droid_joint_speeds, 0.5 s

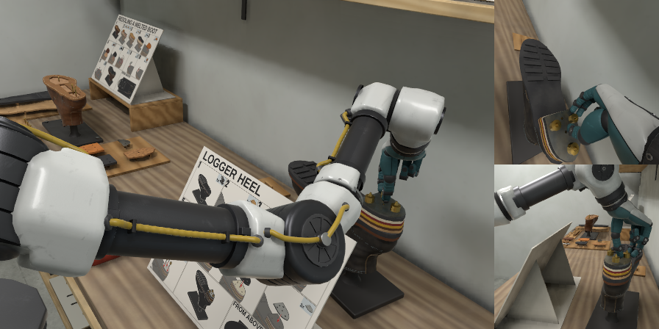R joints 42 51 65 46 -78 -11, 521 -625 237, 0 0 -100, 99 -16 0, 20, tips 15 29 124, 24 64 125, 6 64 125, -10 41 62, -22 40 56. Torso joints 405. Base. Camera -270 -427 658, 89 9 -44, 12 -99 4

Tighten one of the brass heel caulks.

[0.34, -0.04, -0.44, 0.16, -0.16, -0.79, 0.79, 0.000, 0.000, 0.000, 0.000, 0.000, 0.000, 0.000, 0.000, 0.000, 0.000, 0.000, 0.004, -0.001, -0.001, 0.006, 0.000, 0.000, 0.000, 0.000]
